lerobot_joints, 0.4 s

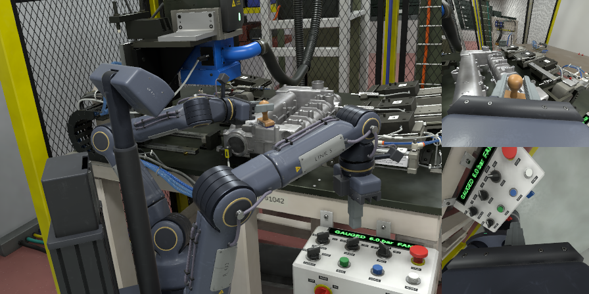R joints -42 14 -29 69 -13 103 11, 422 -202 936, 0 0 -100, 0 -100 0, 0. L joints -23 -24 17 108 -78 58 -116, 389 242 1093, 95 28 -14, 28 -96 0, 35. Torso joints 210. Camera -37 -945 1451, 22 91 -35, 96 -26 -9
{"right_j1.pos": -42.3, "right_j2.pos": 14.4, "right_j3.pos": -29.3, "right_j4.pos": 68.7, "right_j5.pos": -13.0, "right_j6.pos": 103.1, "right_j7.pos": 10.9, "right_grip.pos": 0, "left_j1.pos": -22.7, "left_j2.pos": -23.5, "left_j3.pos": 17.5, "left_j4.pos": 108.2, "left_j5.pos": -78.1, "left_j6.pos": 57.5, "left_j7.pos": -115.5, "left_grip.pos": 32, "t1.pos": 210.4}

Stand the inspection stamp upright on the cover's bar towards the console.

{"right_j1.pos": -42.3, "right_j2.pos": 14.5, "right_j3.pos": -29.3, "right_j4.pos": 68.6, "right_j5.pos": -13.0, "right_j6.pos": 103.1, "right_j7.pos": 10.9, "right_grip.pos": 0, "left_j1.pos": -22.7, "left_j2.pos": -23.5, "left_j3.pos": 17.5, "left_j4.pos": 108.2, "left_j5.pos": -78.0, "left_j6.pos": 57.6, "left_j7.pos": -115.6, "left_grip.pos": 55, "t1.pos": 210.3}
